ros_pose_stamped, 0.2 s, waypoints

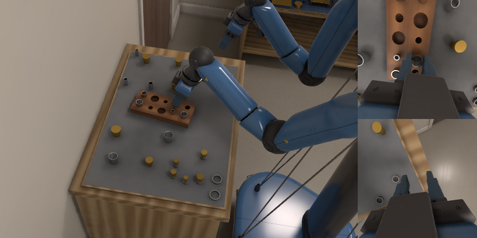R 412 -353 114, 33 -8 -94, -23 -97 0, 40. L 544 -79 63, 29 -7 -95, -23 -97 0, 25. Base. Camera 435 811 1070, 7 -62 -78, -99 -16 4
right_pose: {position: {x: 0.4117, y: -0.3533, z: 0.1140}, orientation: {x: 0.978, y: -0.116, z: 0.172, w: 0.020}}
right_gripper: {position: 0.0398}
left_pose: {position: {x: 0.5438, y: -0.0786, z: 0.0632}, orientation: {x: 0.982, y: -0.112, z: 0.152, w: 0.017}}
left_gripper: {position: 0.0246}
base: {forward: 0.0000, left: 0.0000, turn_left: 0.000}

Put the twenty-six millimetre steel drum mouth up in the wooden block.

right_pose: {position: {x: 0.4114, y: -0.3533, z: 0.1141}, orientation: {x: 0.978, y: -0.116, z: 0.172, w: 0.020}}
left_pose: {position: {x: 0.5444, y: -0.0792, z: 0.0580}, orientation: {x: 0.990, y: -0.056, z: 0.130, w: 0.009}}
left_gripper: {position: 0.0148}
base: {forward: -0.0002, left: 0.0002, turn_left: 0.000}
